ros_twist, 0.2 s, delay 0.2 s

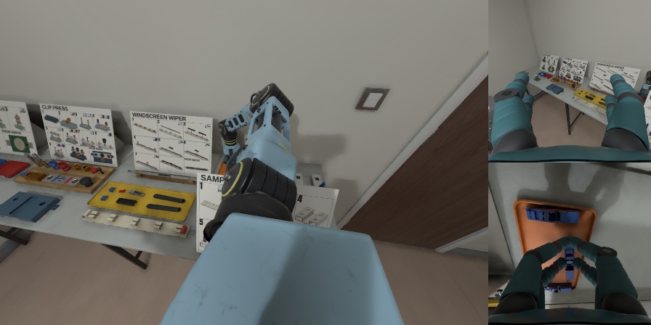R 222 -671 38, -9 6 -99, -99 -15 9, 0, tips 19 -5 130, 19 5 130, -19 12 130, -19 -12 131. L 455 139 517, 62 -78 -7, -78 -62 -6, 112, tips 19 66 131, 19 -66 131, -19 -66 131, -19 66 131. Base. Head -80 44. Camera 66 -83 639, 13 -71 -70, -98 -18 0

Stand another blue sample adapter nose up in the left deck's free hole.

right_twist: {linear: {x: -0.262, y: 0.015, z: 0.042}, angular: {x: -0.23, y: 0.63, z: -0.87}}
right_gripper: {position: 0.000}
right_thumb: {thumb_x: 0.000, thumb_y: 0.000, thumb_z: 0.000}
right_index: {index_x: 0.000, index_y: 0.000, index_z: 0.000}
right_middle: {middle_x: 0.000, middle_y: 0.000, middle_z: 0.000}
right_ring: {ring_x: 0.000, ring_y: 0.000, ring_z: 0.000}
left_twist: {linear: {x: 0.000, y: 0.000, z: 0.000}, angular: {x: 0.00, y: 0.00, z: 0.00}}
left_gripper: {position: 0.112}
left_thumb: {thumb_x: 0.000, thumb_y: 0.000, thumb_z: 0.000}
left_index: {index_x: 0.000, index_y: 0.000, index_z: 0.000}
left_middle: {middle_x: 0.000, middle_y: 0.000, middle_z: 0.000}
left_ring: {ring_x: 0.000, ring_y: 0.000, ring_z: 0.000}
cmd_vel: {linear: {x: 0.000, y: 0.000}, angular: {z: 0.00}}
head: {pan: 0.00, tilt: 0.00}
